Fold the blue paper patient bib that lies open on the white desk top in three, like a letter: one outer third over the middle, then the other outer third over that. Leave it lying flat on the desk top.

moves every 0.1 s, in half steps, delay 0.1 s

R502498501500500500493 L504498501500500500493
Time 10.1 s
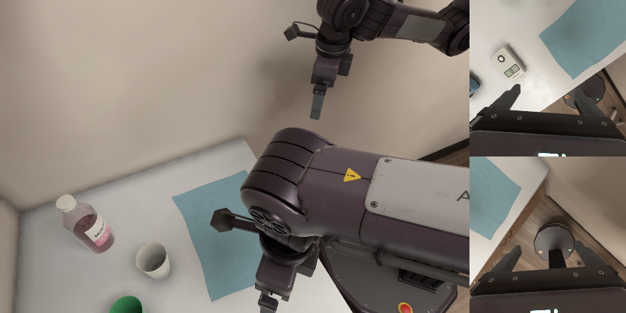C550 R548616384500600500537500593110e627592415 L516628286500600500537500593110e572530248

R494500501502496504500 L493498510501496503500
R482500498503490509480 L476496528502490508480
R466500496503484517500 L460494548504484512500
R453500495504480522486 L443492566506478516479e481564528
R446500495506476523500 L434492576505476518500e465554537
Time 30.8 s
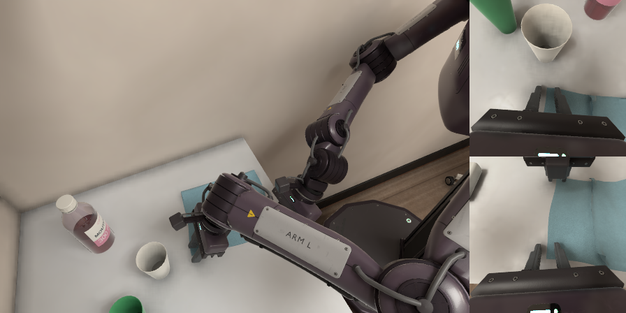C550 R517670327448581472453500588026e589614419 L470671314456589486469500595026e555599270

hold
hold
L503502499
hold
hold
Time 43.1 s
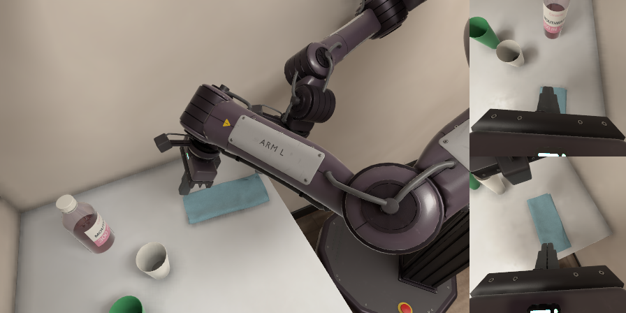C550 R510642353455589498495500600008e586584422 L466642339457589487470500595006e545576289

R503498499499500502540 L504498501500500500540
R503498499499500502531 L504496501500500500532
hold
hold
hold
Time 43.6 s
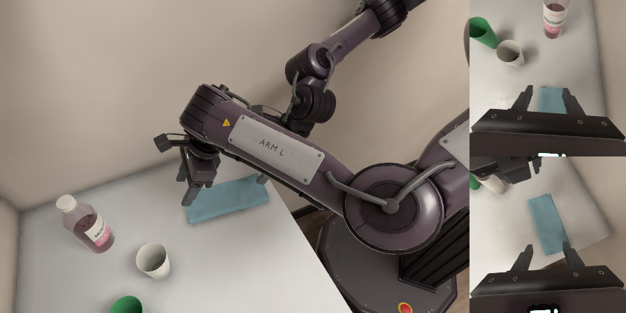C550 R510642353454589497495500600060e586584423 L466642339457589487470500595060e545576289

hold
hold
hold
hold
hold
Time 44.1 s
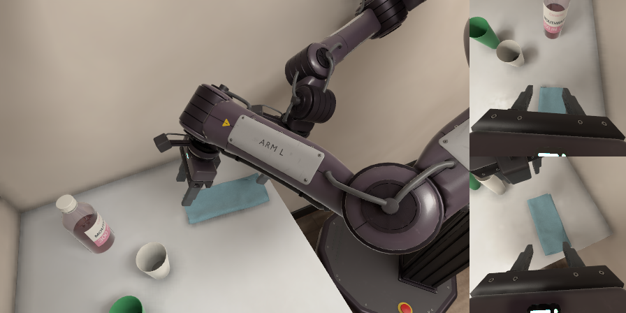C550 R510642353454589497495500600060e586584423 L466642339457589487470500595060e545576289

hold
hold
hold
hold
hold
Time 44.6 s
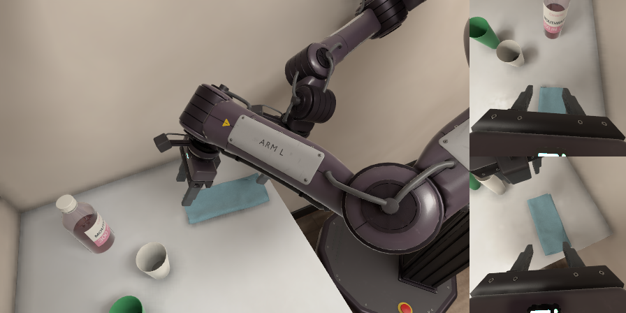C550 R510642353454589497495500600060e586584423 L466642339457589487470500595060e545576289

done
